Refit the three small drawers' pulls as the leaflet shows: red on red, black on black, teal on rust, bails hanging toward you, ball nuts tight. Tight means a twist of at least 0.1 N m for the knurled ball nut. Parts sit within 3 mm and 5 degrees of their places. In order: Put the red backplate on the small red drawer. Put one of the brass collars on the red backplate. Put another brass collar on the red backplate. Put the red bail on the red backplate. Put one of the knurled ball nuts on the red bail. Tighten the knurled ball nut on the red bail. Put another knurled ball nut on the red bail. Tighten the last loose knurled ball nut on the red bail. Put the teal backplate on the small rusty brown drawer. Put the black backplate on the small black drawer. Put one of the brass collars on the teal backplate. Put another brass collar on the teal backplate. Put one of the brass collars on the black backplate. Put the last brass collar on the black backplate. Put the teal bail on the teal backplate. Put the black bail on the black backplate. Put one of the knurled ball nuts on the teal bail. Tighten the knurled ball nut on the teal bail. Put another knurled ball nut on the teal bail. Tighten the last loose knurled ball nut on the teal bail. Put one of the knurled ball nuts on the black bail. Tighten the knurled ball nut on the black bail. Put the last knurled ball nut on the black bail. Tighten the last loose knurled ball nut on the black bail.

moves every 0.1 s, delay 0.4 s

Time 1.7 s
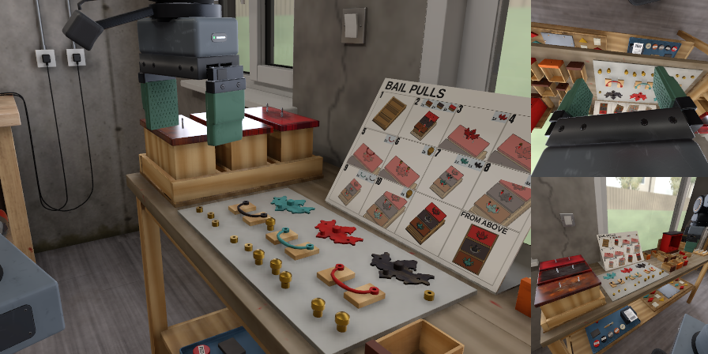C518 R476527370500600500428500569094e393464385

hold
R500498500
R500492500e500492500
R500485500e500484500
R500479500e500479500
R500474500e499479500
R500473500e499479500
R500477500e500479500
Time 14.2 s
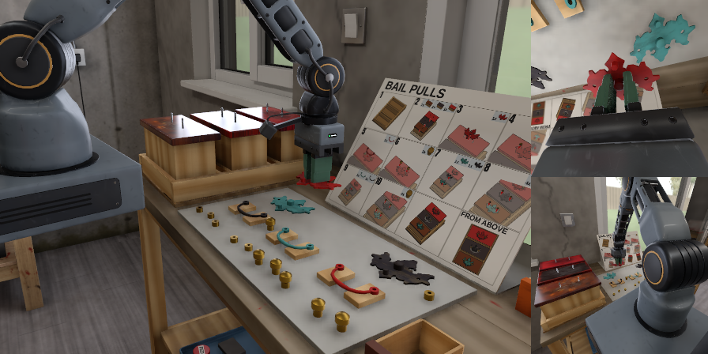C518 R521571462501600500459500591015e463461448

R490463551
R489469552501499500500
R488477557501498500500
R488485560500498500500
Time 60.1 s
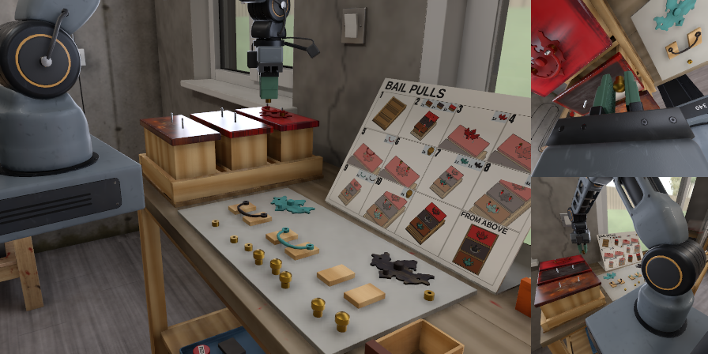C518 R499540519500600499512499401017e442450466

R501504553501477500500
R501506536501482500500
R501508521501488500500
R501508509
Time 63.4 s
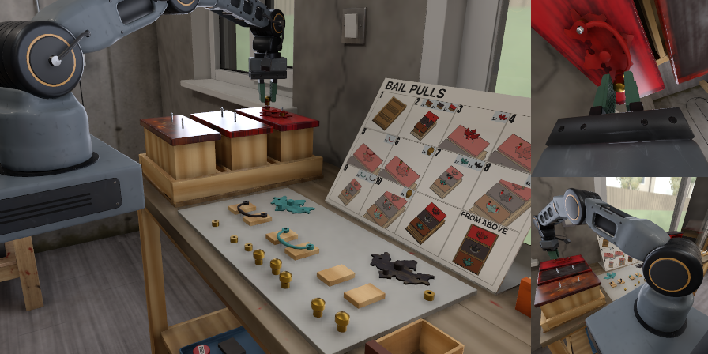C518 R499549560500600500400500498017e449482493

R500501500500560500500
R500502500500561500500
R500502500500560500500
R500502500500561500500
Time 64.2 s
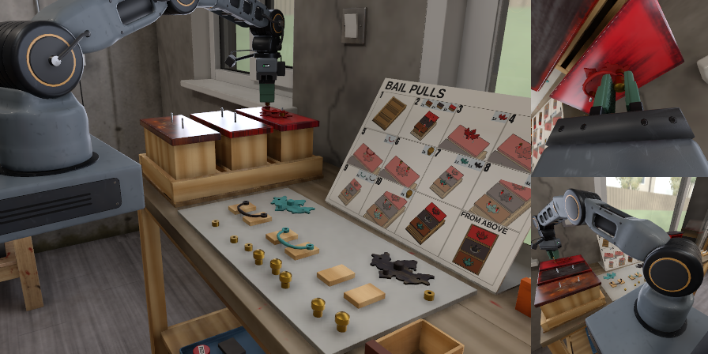C518 R498549560500600500505500600017e449483493

R501502500500561500500
R501500500500561500500
R500498500500556500500
R500498500500536500500
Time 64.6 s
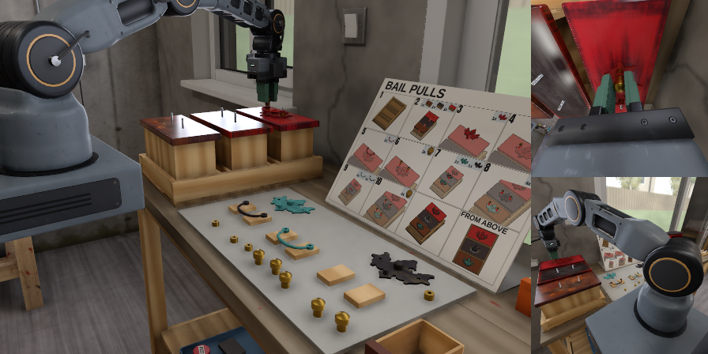C518 R499549560500600500586500551017e449483493

R500498500500514500500
hold
hold
R500499499501500500514
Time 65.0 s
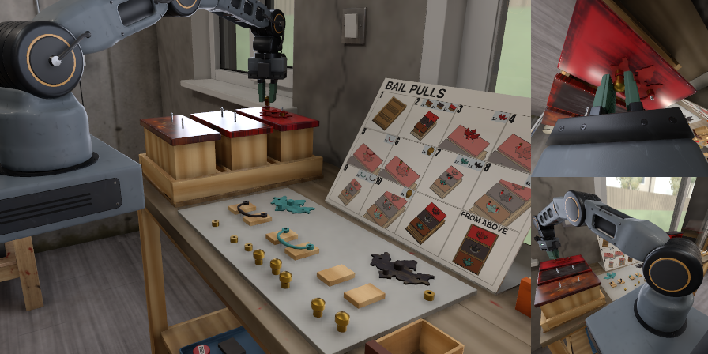C518 R499549560500600500595500468017e449484493

R500499499501496500512
R500499499500476500500
R500499499500455499500
R500499499500444499500
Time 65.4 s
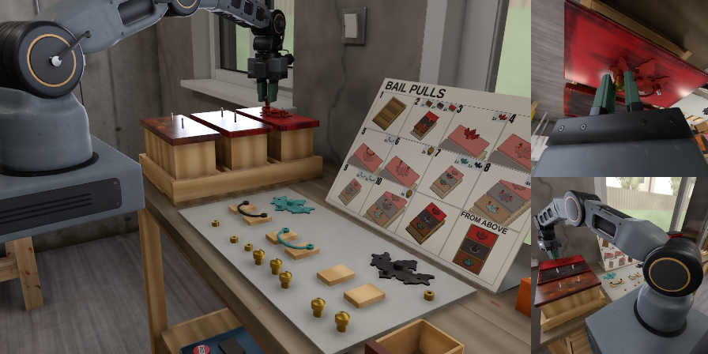C518 R499549560500600500590500456017e449484493

R499500499500442500500
R500501500500441500500
R500500500500441500500
R500500500500442500500
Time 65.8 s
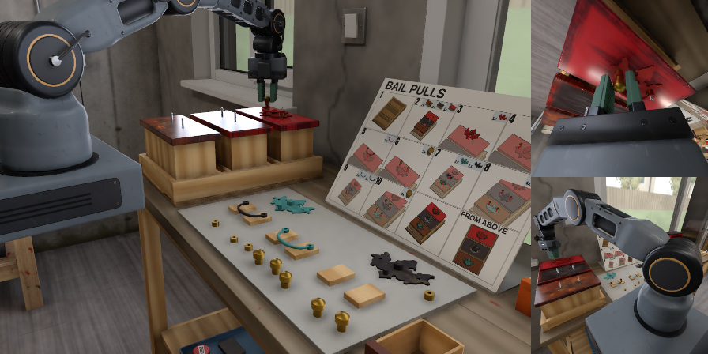C518 R499549560500600500599500487025e449483493

R500500501500442500500
R501500501500441500500
R501500500500442500500
R500501499500441500500
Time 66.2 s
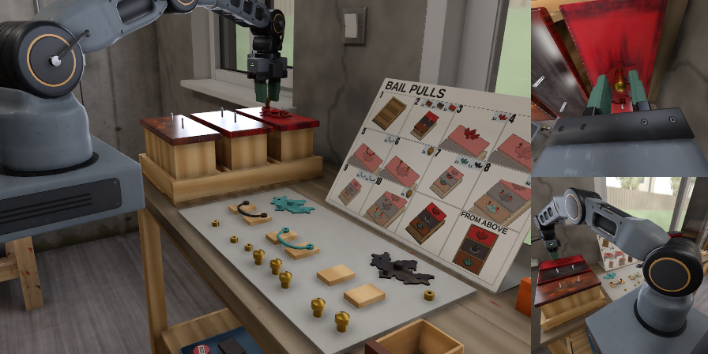C518 R499549560500600501576499565029e449482493

R500501499500441499500
R500500500500442499500
R500500500500441500500
R500500500499442500500
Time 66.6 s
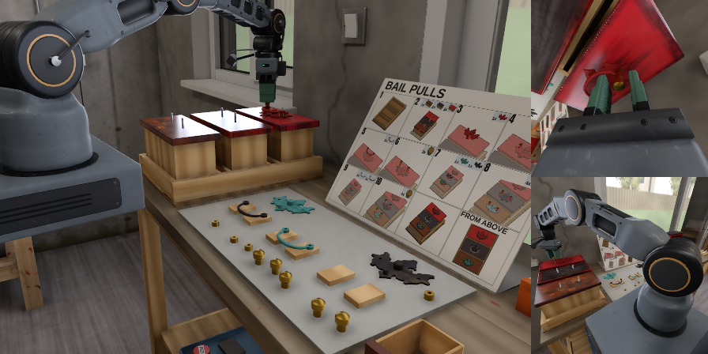C518 R499549560500600501501499600029e449483493

R500500499500442500500
R499500500500441500500
R500499500500441500500
R500500500500442499500
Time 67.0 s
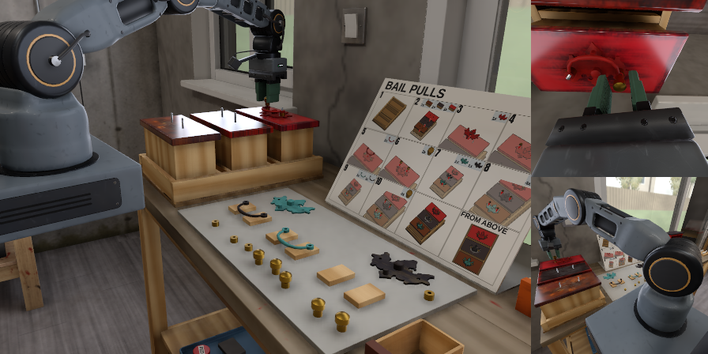C518 R499549560500600501426500567029e449483493

R500500499500441500500
R500500499500441500500
R501500500500442500500
R500500500500442500500
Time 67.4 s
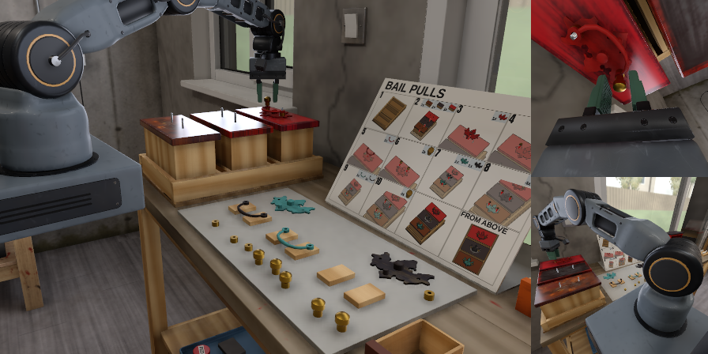C518 R499549560500600500400500500029e449483493

R500500500500442500500
R499500500500441500500
R500500501500441499471
R500500501500441500500
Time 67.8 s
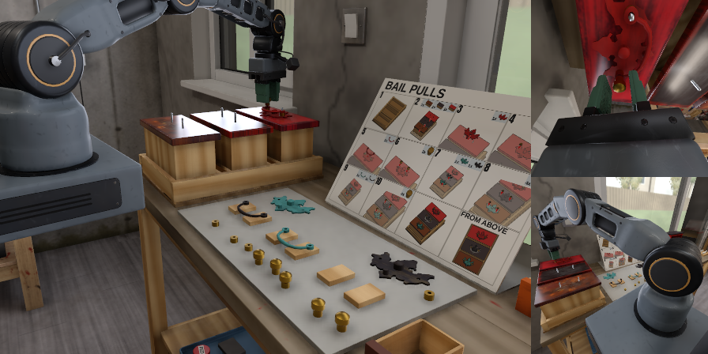C518 R499549560500600500442500419029e449483493

R500500500500446500500
R500500499500465500500
R500499500501486500500
hold
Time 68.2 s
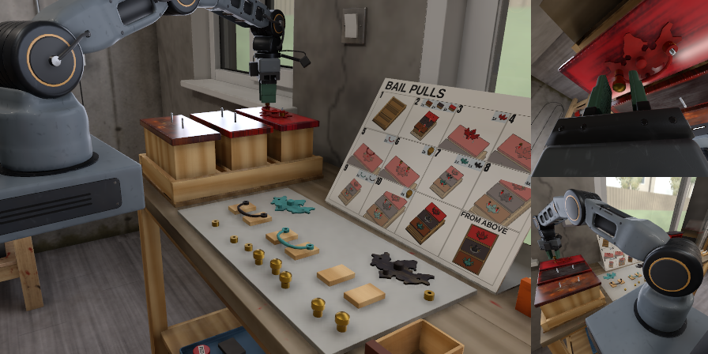C518 R499549560500600500523500403029e449483493

R500499500500500500500
hold
hold
hold
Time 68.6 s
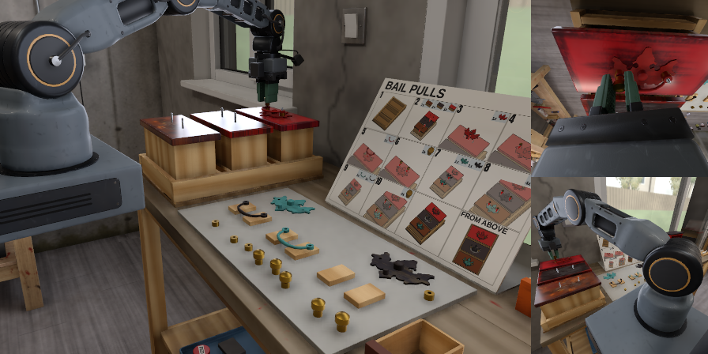C518 R499549560500600500568500427018e449483493

hold
hold
R500498500
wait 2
R500498499500525500500
R500498499500550500500
R499498499500561500500
R499498499500561500500
R500498499500563500500
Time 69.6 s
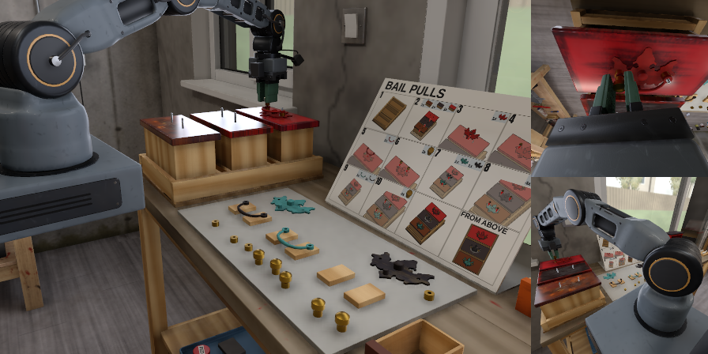C518 R499549560500600500566500425017e449483493

R500498500500562500500
R500498500500562500500
R500498500500562500500
R500498500500563500500
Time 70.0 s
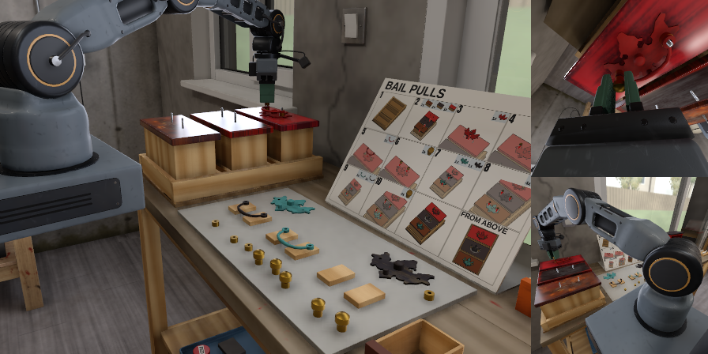C518 R498549560500600500485500401017e449482493

R500498500500562500500
R500498500500562500500
R500498500501562500500
R500498500501562500500
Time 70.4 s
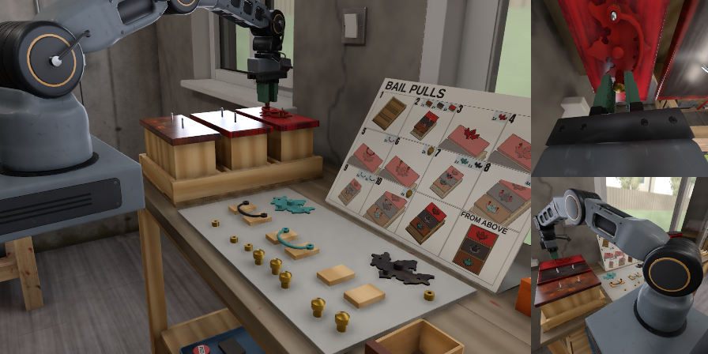C518 R499549560500600500413500451017e449483493

R500498499500562500500
R500498499500563500500
R500498500500562500500
R500498500500562500500
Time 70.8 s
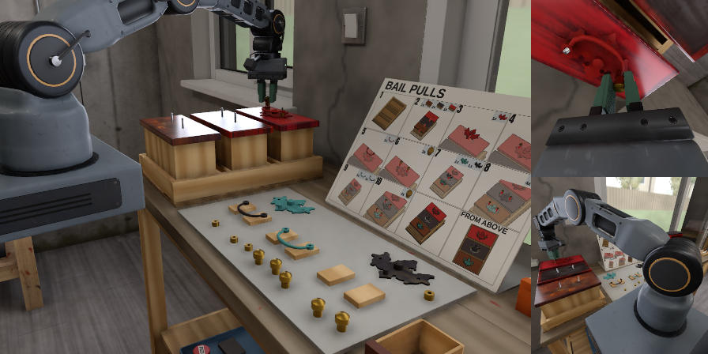C518 R499549560500600500407500537017e449483493

R500498500500563500500
R500498499500563500500
R500498499500562500500
R500498499500562500500
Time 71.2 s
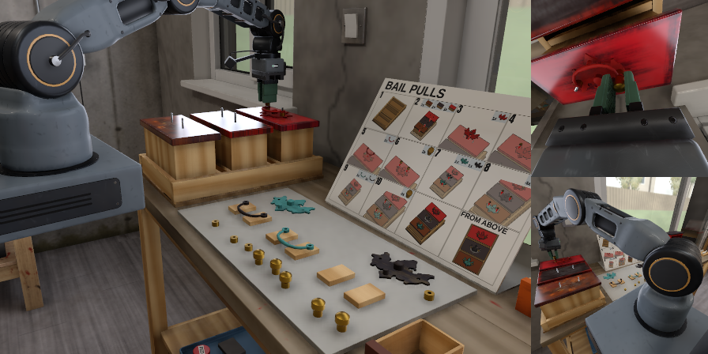C518 R499549560500600500471500596017e449483493

R500499500500563500515
R500499500500562500512
R500499499500554500500
R500499499500512500500
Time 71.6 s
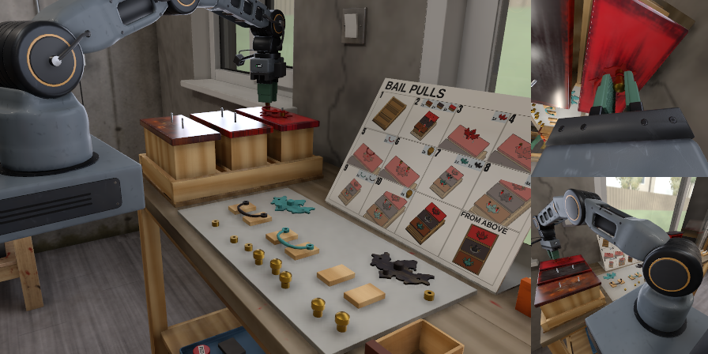C518 R499549560500600500557500582017e449483493

R499500499500467500500
R499501500500443500500
R500500500500438500500
R500499500500437500500
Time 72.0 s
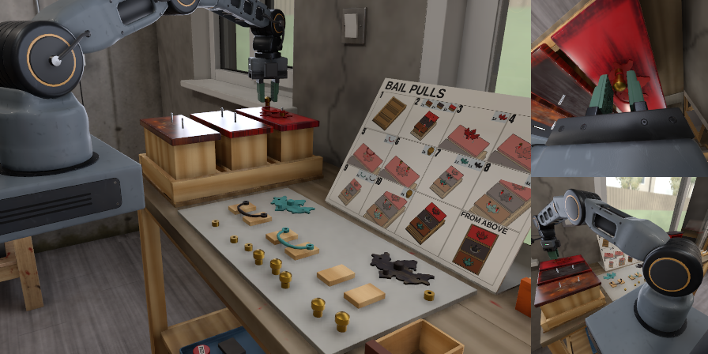C518 R499549560500600500598500518029e449483493

R500500500500438500500
R500500500500437500500
R500500500500437500500
R500500500500438500500
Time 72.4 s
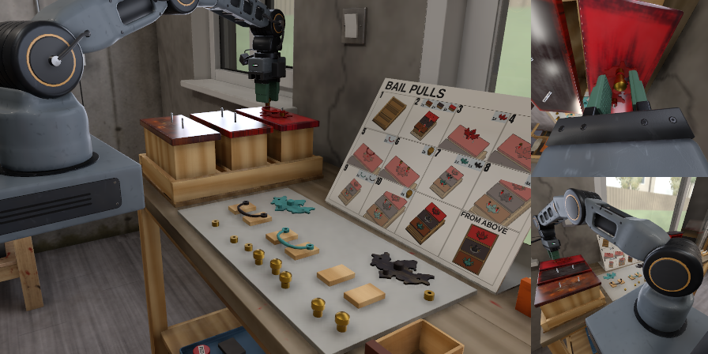C518 R499549560500600500565500576029e449483493

R500500500500438500500
R500500500500438500500
R500500500500437500500
R500500500500438500500
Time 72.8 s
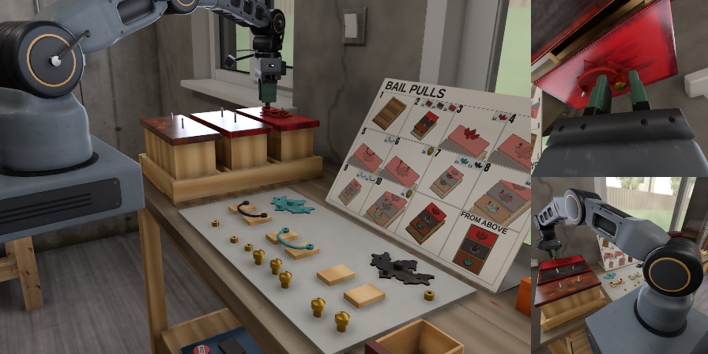C518 R499549560500600500471500596029e449483493

R500500500500437500500
R500500500500438500500
R500500500500439500500
R500500500500438500500
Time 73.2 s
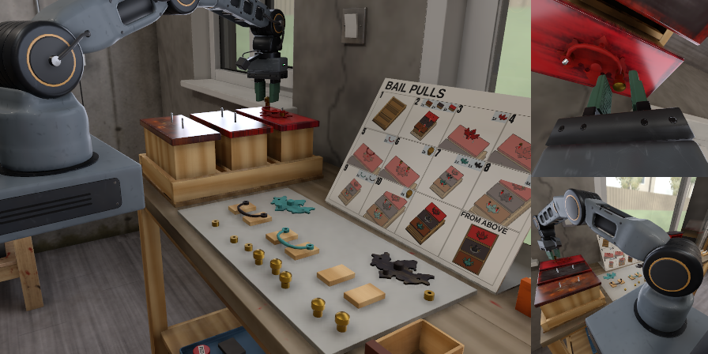C518 R499549560500600500407500536029e449483493

R500500500500437499500
R500500500500438499500
R500500500500438500500
R500500500500438500500
